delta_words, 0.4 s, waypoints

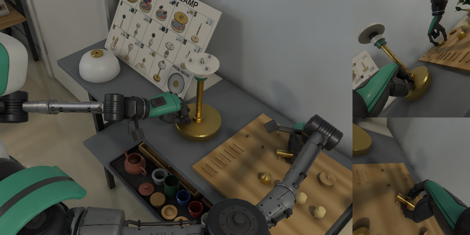R 321 754 622, 0 100 -1, 24 1 97, 34, tips 15 22 125, 24 71 126, 7 71 126, -9 40 66, -21 39 59. L 29 749 730, 47 86 20, -79 51 -33, 0, tips 9 -54 119, 16 -58 127, 6 -44 70, -10 -42 61, -21 -40 56. Base. Camera 770, 1 71 71, 100 -1 0

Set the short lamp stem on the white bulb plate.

R right 2 down 3 away 2 tipaway 0 close 12t500506500i500494500m500494500r500500500l500500500 L down 21 away 3 tipnear 1 tipleft 2 open 1t506506504i502516495m500501500r500500499l500500500 B500500500
